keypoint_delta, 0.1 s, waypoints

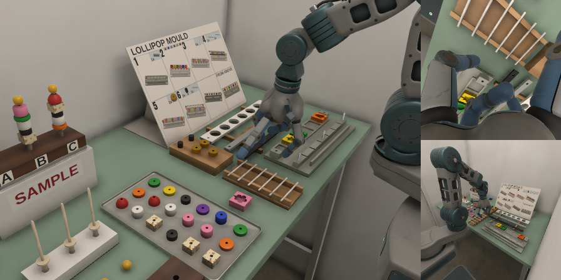R 186 501 812, -4 100 4, -68 -6 74, 59, tips 0 -39 158, 129 0 133, 0 39 158, 23 0 99. Base. Camera 1434, 2 52 85, 100 -4 0

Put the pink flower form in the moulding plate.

R484500478506498494495501497t500499500i500500500m500499501r500500501
